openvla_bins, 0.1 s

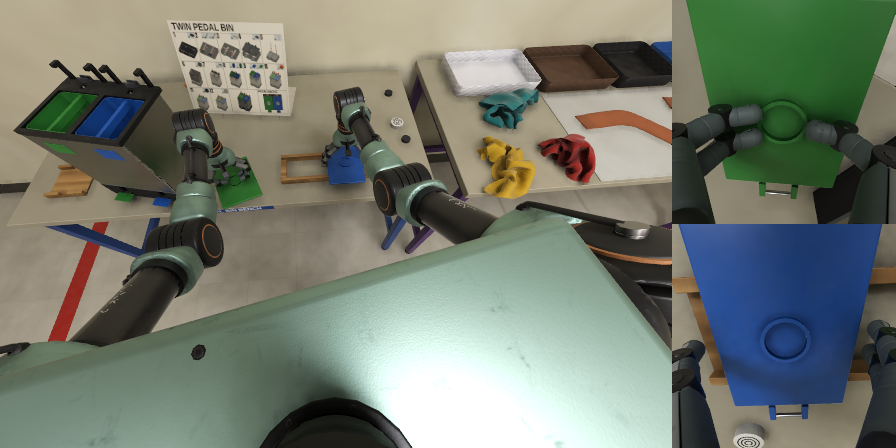R 34 -235 828, 0 41 91, -100 9 -4, 126, tips 0 -82 141, 12 81 143, -12 81 142. L -345 -148 761, 0 39 92, -89 42 -18, 35, tips 0 26 129, 12 -26 132, -12 -26 132. Base. Camera 694, 0 -41 -91

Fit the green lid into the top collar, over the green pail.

129 128 128 128 128 128 255 128 128 128 128 128 128 128 128 128 128 128 128 128 128 128 40 128 128 128 128 128 128 128 128 128 128 128 128
